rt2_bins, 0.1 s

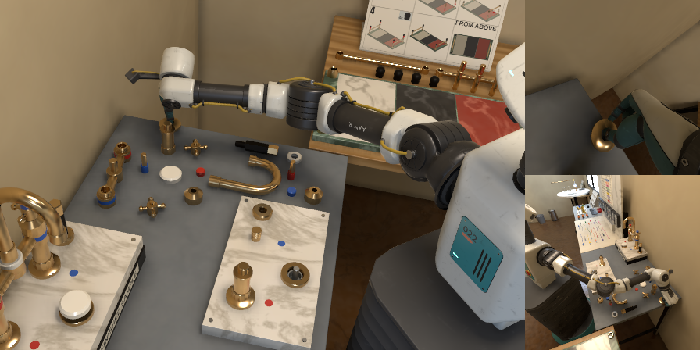R 304 -810 19, 2 12 -99, -23 -97 -12, 5, tips 15 32 124, 16 58 125, 6 45 63, -10 43 56, -22 42 51. Base. Camera 701 304 938, -39 -62 -69, -88 46 8

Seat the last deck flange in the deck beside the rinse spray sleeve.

0 130 129 130 128 128 131 255 128 128 128 128 128 128 128 128 128 128 128 128 128 128 128 128 128 128
